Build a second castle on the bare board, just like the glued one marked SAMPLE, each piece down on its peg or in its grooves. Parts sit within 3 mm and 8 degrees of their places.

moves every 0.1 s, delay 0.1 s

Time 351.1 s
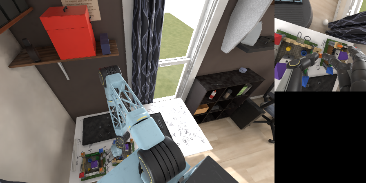C545 R455782337473592473414464463008t500483675i530595676m500514678r470606672e466612400

R496500503487506489500
R496501503487506489500
R496501504487505489500
R496502504487505489500
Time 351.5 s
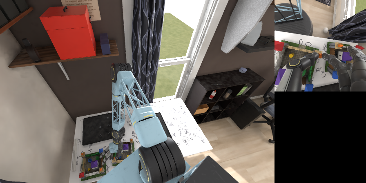C545 R454783338485590458406473477008t500483675i530595676m500514678r470606672e483614408

R496503503487506489500
R495503502488506490500
R496504502488506490500t500507498m500489496
R497506502488506490500t500506498m500490497
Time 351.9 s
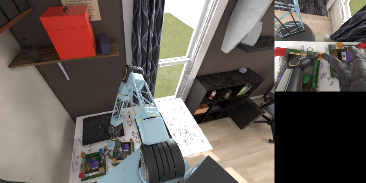C545 R453784339495582443402486489008t500483676i530595676m500514678r470606672e497624412

R497509502492504493500t500505498m500492497
R497512501t500504499i500503499m500493498r500501499
R498511499499500500500i500505498r500502498
R500508500i500505498
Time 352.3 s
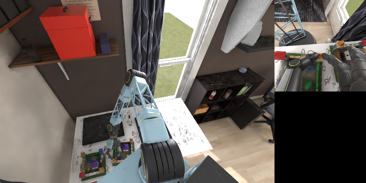C545 R452788339498578437401492493009t500483676i530597675m500515678r470606671e500632413

R501504501i500504498m500493497r500499500
Rt500504498r500497502
hold
Ri500502499r500497501
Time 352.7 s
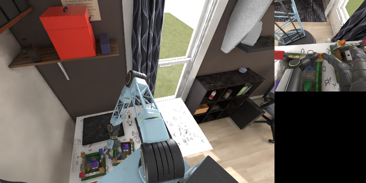C545 R452789339497578437401491493008t500483676i530601673m500515678r470605672e500633413

R500500500
hold
hold
R498501501
R497503501
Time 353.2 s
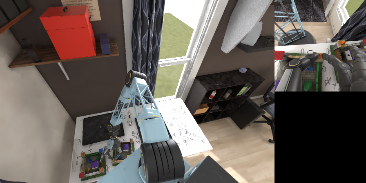C545 R452789339497578437401491493008t500483676i530602673m500515678r470602672e499633413

R498504501
R500504500
hold
R500501500
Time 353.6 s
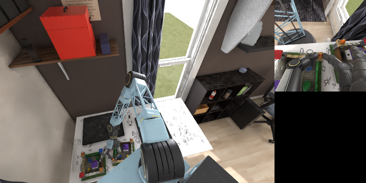C545 R451791339497578437401491493008t500483676i530602673m500515678r470602672e499635412

hold
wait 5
R500501500
R500502500
R501502500
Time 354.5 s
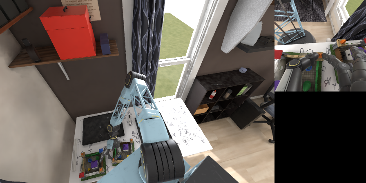C545 R451791340497578437401491493008t500483676i530602673m500515678r470602672e499636412

R500502500
R500502500
R500502500
R500502500
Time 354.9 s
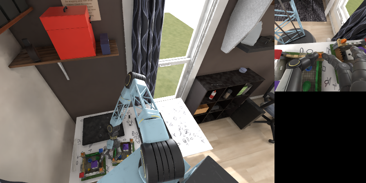C545 R451792340497578437401491493008t500483676i530602673m500515678r470602672e499636412

R500502500
R500502499
R500502499
R500502500
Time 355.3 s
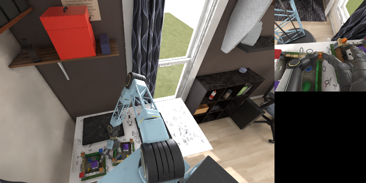C545 R451793339497578437401491493008t500483676i530602673m500515678r470602672e499637412

hold
hold
Rm500494498
Ri500501499r500501500
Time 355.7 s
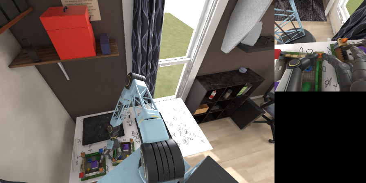C545 R451793340497578437401491493008t500483676i530602673m500515678r470602672e499637412

Ri500502499r500502499
hold
hold
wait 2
R500501499
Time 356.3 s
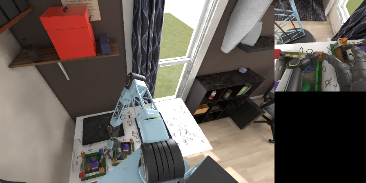C545 R451793340497578437401491493009t500483676i530604672m500515678r470604671e499637412

hold
R500501500
Ri500499500m500492497r500499501
Rt500505498i500497502m500491496r500497502
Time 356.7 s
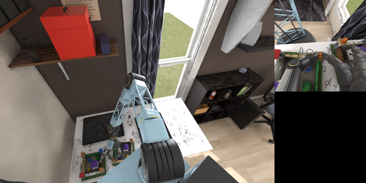C545 R451794340497578437401491493008t500483676i530604672m500515678r470604671e499638412

R500500500t500506498i500494503m500490496r500494503
Ri500494503r500493503
Ri500495502r500494503
Ri500496502
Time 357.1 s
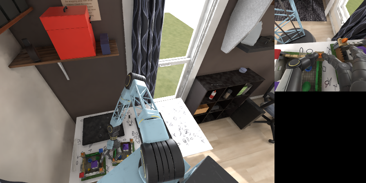C545 R451794340497578437401491493008t500483676i530598675m500514678r470598674e499638412

hold
hold
Rt500503499m500495498
Rt500501500i500501499m500499500r500501500
Rt500499500m500501500
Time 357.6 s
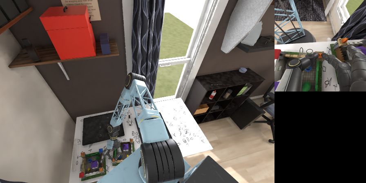C545 R451794340497578437401491493009t500482676i530595676m500515678r470596676e499638412

Rt500499500
Rt500499500m500501500
Rt500498500
Rt500494500i500502499m500505500r500501499
Rt500491500i500515492m500509500r500514492
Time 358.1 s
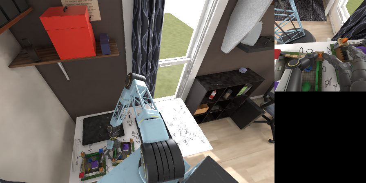C545 R451794340497578437401491493014t500479676i530597675m500517678r470597676e499638412

Ri500520488r500520488
Rr500521486
Ri500513491r500514490
Ri500509494r500508493
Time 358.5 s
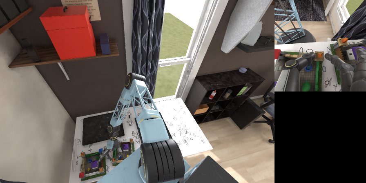C545 R451794340497578437401491493029t500472676i530617663m500525678r470620661e499638412

Ri500507495r500505496
hold
Ri500502498
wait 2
R500496500
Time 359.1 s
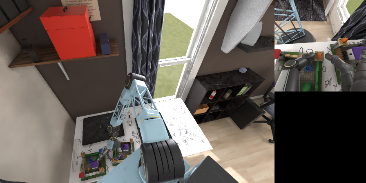C545 R451794340497578437401491493030t500472676i530624657m500525678r470625657e499638412

R500490500
R500484500
R500479499
R500471498
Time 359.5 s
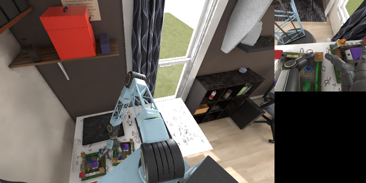C545 R451789340497578438401491493030t500472676i530625657m500525678r470625657e499631413

R499466495t500499500m500502500
R496463489500498500500t500496500m500505500
R493462482499496500500t500499500m500501500
R490464476499492500500t500497500m500503500
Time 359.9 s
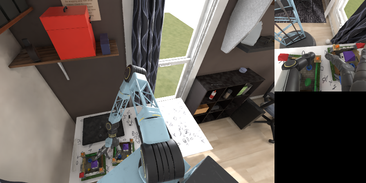C545 R450774336498578438401491491034t500470676i530625657m500528678r470624657e496617412

R489467471499488500500t500499500m500501500
R489472470499488499500t500495500m500505500
R489476472500489499500t500499500m500501500
R492480477500491500500t500496500m500503500
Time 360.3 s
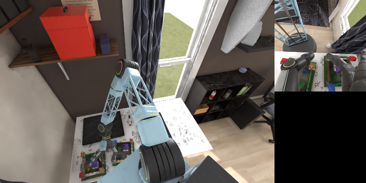C545 R446760324508578438403491476040t500467676i530625657m500531678r470624657e481605406

R494483482499494500500t500499500m500501500
R496488488499497500500t500496500m500504500
R497492493499498500500t500493500m500507500
R498497496t500490500m500510500
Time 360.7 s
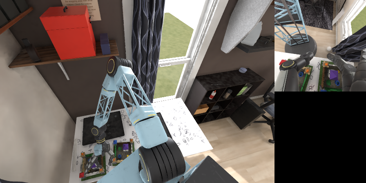C545 R443754317513578439406491468046t500465676i530625657m500534678r470625657e475601403

Rt500489500m500511500
Rt500488500m500511500
Rt500488500m500511500
Rt500488500m500511500
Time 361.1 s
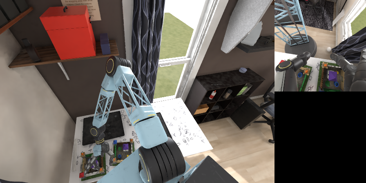C545 R443753316514578439406491468071t500452676i530625657m500546679r470625657e475601403

Rt500488500m500512500
Rt500487500m500512500
Rt500487499m500512499
Rt500487499m500511499
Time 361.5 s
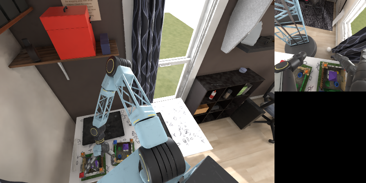C545 R443753316514578438406491468099t500438676i530625657m500561679r470625657e476601403

Rt500486500m500511500
Rt500488500m500511500
Rt500489500m500511500
Rt500488500m500511500
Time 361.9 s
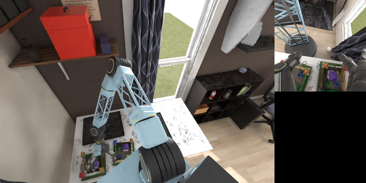C545 R443753316514578438406491468129t500423676i530625657m500575678r470624657e476601403

Rt500488500m500511500
Rt500492501m500509500
hold
Rt500497500m500502500
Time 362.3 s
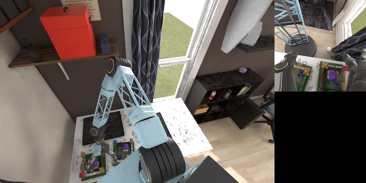C545 R443753316514578438406491468152t500410676i530625657m500589678r470624657e476601403

hold
hold
hold
hold
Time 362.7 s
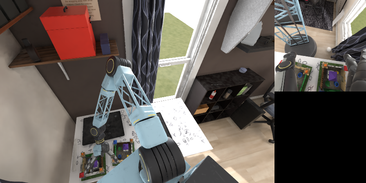C545 R443753316514578438406491468152t500408676i530625657m500590678r470624657e476601403

hold
hold
hold
hold
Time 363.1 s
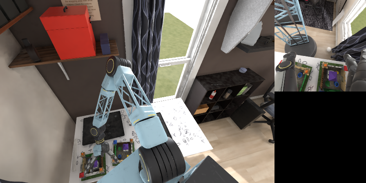C545 R443753316514578438406491468152t500408676i530625657m500590678r470624657e476601403

done
